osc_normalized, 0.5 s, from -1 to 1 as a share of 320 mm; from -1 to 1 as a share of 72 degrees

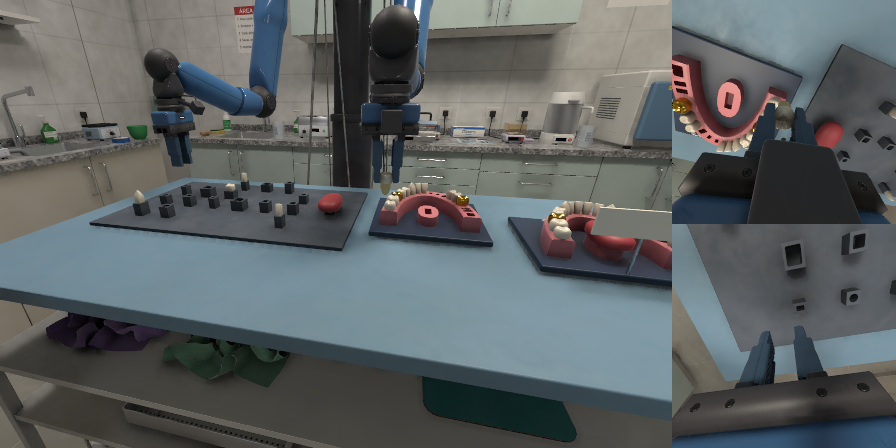R 458 -355 993, -1 1 -100, 100 0 -1, 27. L 602 190 1016, 0 0 -100, 17 -99 0, 23. Base. Camera 1168 227 1151, -90 -21 -38, -22 97 0

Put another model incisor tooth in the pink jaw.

[0.000, 0.000, 0.000, 0.000, 0.000, 0.000, 0.43, 0.000, 0.000, 0.000, 0.000, 0.000, 0.000, 0.99, -0.089, 0.307, 0.000]
